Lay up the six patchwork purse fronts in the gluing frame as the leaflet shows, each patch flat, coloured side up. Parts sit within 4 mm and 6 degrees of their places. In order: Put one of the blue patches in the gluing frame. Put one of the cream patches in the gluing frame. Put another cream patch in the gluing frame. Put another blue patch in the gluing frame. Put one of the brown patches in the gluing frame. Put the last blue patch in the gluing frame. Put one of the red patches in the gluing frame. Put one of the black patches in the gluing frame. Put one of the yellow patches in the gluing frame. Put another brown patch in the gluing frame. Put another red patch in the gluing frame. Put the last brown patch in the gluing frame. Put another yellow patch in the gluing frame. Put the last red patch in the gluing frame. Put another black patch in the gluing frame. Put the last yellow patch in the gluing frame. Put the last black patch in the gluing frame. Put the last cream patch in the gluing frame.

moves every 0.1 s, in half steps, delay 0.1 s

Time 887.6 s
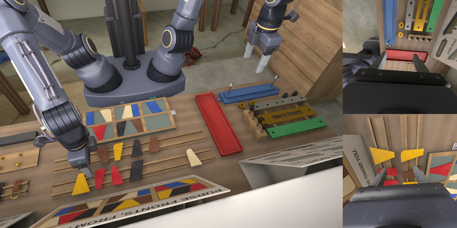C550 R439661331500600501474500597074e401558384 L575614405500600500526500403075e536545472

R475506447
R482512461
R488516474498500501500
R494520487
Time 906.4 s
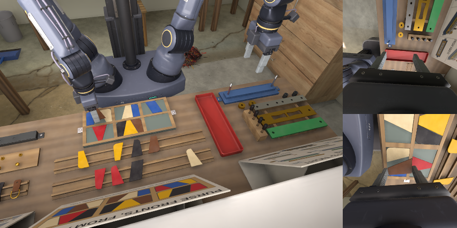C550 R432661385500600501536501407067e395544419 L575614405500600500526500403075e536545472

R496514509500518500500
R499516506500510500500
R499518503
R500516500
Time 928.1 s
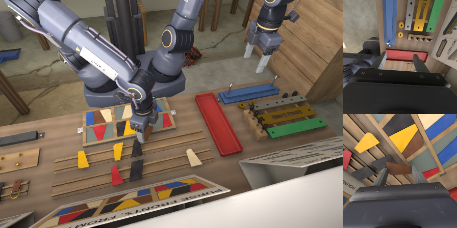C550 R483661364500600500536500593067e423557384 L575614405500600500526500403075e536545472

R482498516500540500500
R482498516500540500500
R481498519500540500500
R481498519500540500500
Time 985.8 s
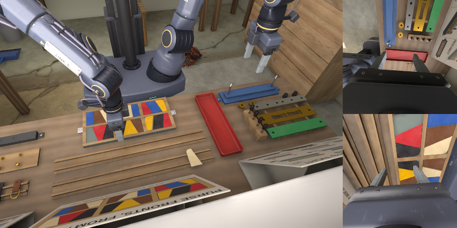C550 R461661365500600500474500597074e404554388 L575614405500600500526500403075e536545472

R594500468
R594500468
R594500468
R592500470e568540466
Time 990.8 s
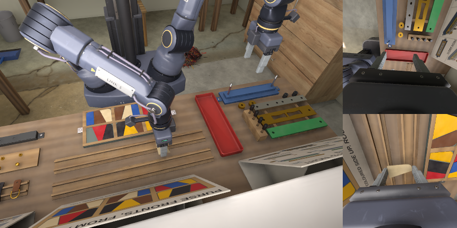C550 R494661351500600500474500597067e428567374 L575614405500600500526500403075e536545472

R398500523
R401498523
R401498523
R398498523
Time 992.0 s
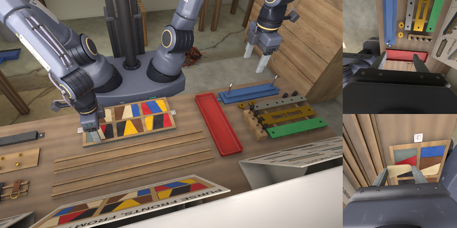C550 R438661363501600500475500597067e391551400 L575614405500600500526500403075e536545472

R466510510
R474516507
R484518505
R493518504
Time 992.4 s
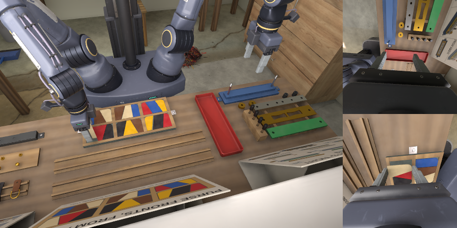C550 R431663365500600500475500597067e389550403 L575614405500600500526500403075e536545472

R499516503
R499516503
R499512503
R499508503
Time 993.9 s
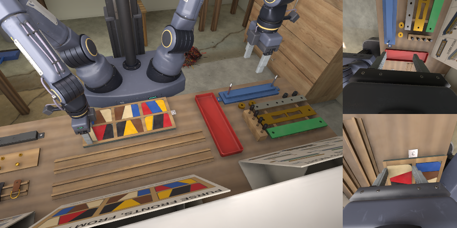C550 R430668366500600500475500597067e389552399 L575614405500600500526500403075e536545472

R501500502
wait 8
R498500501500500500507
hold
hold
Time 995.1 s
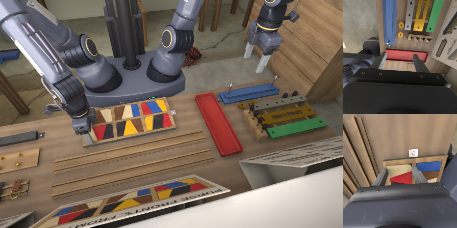C550 R430668366500600500475500597067e389552399 L575614405500600500526500403075e536545472

hold
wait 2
R501492502
R501484502
R500474500
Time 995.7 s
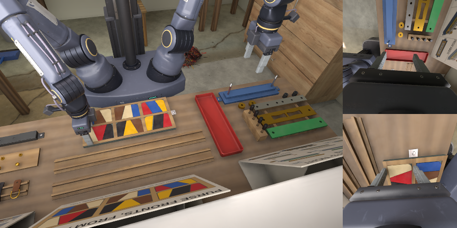C550 R430668366500600500475500597074e389552399 L575614405500600500526500403075e536545472

R496468500500500500535
R492456498
R487448499
R482438495
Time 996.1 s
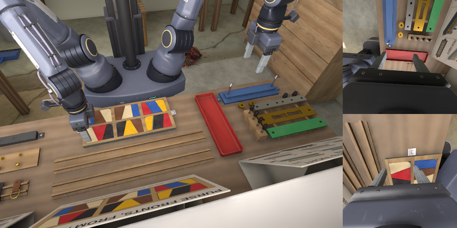C550 R430661365500600500475500597074e388550405 L575614405500600500526500403075e536545472

R476436492
R470434491
R466436491
R462436489
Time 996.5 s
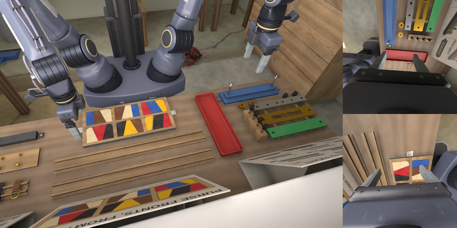C550 R425649364500600500475500597109e386547416 L575614405500600500526500403075e536545472

R459438488
R459440488
R459440488
R465442489
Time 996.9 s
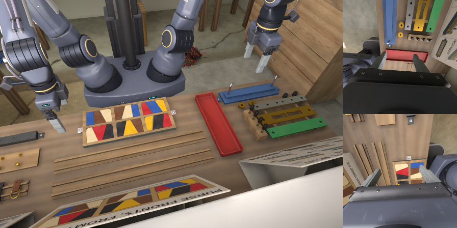C550 R417635361500600500475500597109e386545426 L575614405500600500526500403075e536545472

R470444491
R477452493
R481460496
R486470497
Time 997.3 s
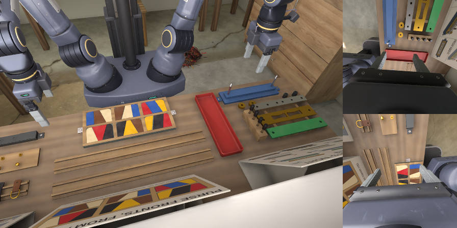C550 R411624359500600500475500597109e386545430 L575614405500600500526500403075e536545472

R490480499
R496490500
R498496501
hold
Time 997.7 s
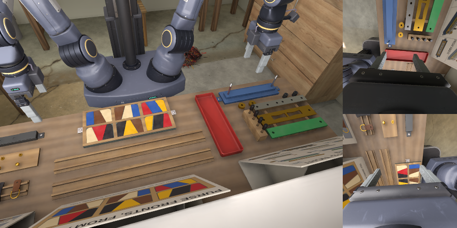C550 R409620358500600500475500597109e386545431 L575614405500600500526500403075e536545472

hold
hold
hold
hold
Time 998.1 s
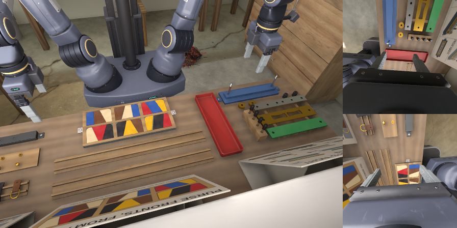C550 R409620358500600500475500597109e386545431 L575614405500600500526500403075e536545472

hold
hold
hold
hold
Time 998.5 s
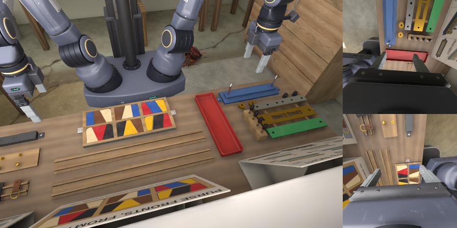C550 R409620358500600500475500597109e386545431 L575614405500600500526500403075e536545472

done
